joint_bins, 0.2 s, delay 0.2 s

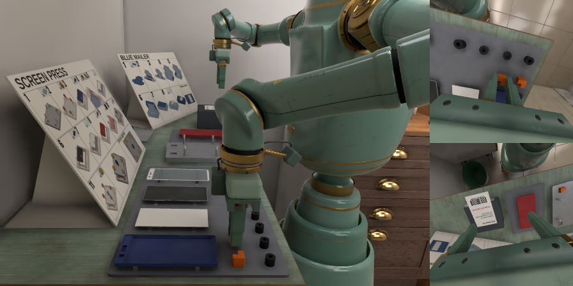R joints 79 75 -66 138 131 -119 102, 340 -300 183, 0 0 -100, 0 100 0, 110. L joints 43 84 -60 116 98 -83 57, 357 425 29, 0 0 -100, 0 100 0, 17. Torso joints 302. Base. Camera 429 876 334, -6 -95 -31, -100 5 5

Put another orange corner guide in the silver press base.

128 128 128 128 128 128 128 255 136 123 135 136 139 107 133 28 128 128 128 128
